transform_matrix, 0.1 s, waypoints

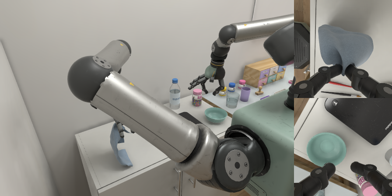R 529 -174 994, 14 0 -99, 75 66 10, 21, tips 0 -20 145, 23 102 129, 0 19 146, -23 102 129. L 524 324 1005, 1 -1 -100, 100 5 1, 0, tips 0 11 145, 23 -78 145, 0 -7 147, -23 -78 145. Camera -175 542 1510, 78 -39 -49, -48 -88 -5
right matrix: -0.651 0.747 0.135 0.529 0.755 0.656 0.004 -0.174 -0.086 0.105 -0.991 0.994; gripper: 0.021; thumb: 0.000 -0.020 0.145; index: 0.023 0.102 0.129; middle: 0.000 0.019 0.146; ring: -0.023 0.102 0.129
left matrix: -0.052 0.999 0.006 0.524 0.999 0.052 -0.007 0.324 -0.007 0.005 -1.000 1.005; gripper: 0.000; thumb: 0.000 0.011 0.145; index: 0.023 -0.078 0.145; middle: 0.000 -0.007 0.147; ring: -0.023 -0.078 0.145

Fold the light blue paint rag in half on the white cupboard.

right matrix: -0.651 0.747 0.136 0.529 0.755 0.656 0.005 -0.174 -0.086 0.105 -0.991 0.994; index: 0.023 0.102 0.130; middle: 0.000 0.018 0.146; ring: -0.023 0.102 0.130
left matrix: -0.104 0.995 0.005 0.528 0.994 0.104 -0.010 0.308 -0.010 0.004 -1.000 1.033; thumb: 0.000 0.001 0.141; middle: 0.000 0.008 0.140
